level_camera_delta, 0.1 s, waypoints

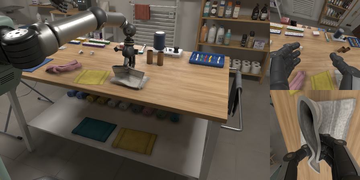R -47 546 1150, -6 98 -19, 32 20 93, 5, tips 0 -9 143, 23 9 146, 0 14 147, -23 6 145. L -406 221 1389, 49 55 68, 87 -20 -46, 76, tips 0 48 145, 23 -46 147, 0 -46 147, -23 -46 147. Camera 1466, 0 51 86, 100 1 0

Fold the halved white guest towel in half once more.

R508515520508502497495t500505498i500497498m500492497r500500500 L500499499500500500499t500500500i500500500m500500500r500500500
